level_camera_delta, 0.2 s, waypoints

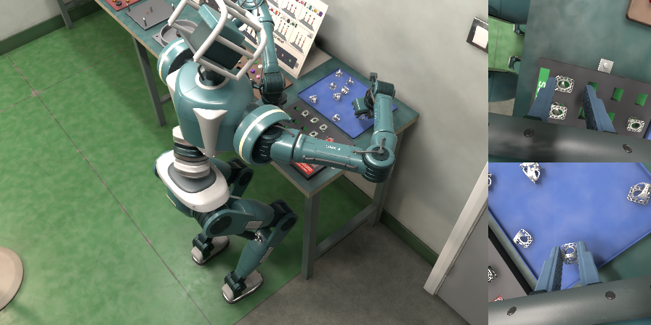R 328 1295 1225, -15 90 42, 97 5 23, 20. L -1 1279 1210, -10 97 20, 77 -5 63, 36. Base. Camera 1343, -5 78 62, 100 7 0

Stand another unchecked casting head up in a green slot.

R495465508508512528495 L526464515493489472500 B500500500
